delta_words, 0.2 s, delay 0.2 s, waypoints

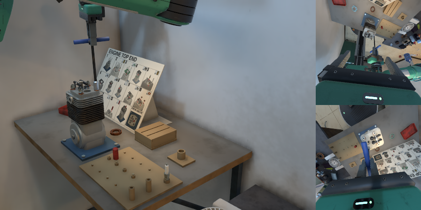R -220 223 1122, 0 100 0, -43 0 90, 13. L -169 51 1317, -28 83 -48, 79 -9 -61, 110. Base. Camera 610, 0 38 93, 100 1 0

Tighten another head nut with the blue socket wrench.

R up 17 away 1 ccw 7 close 13 L right 0 tipaway 0 B501500500
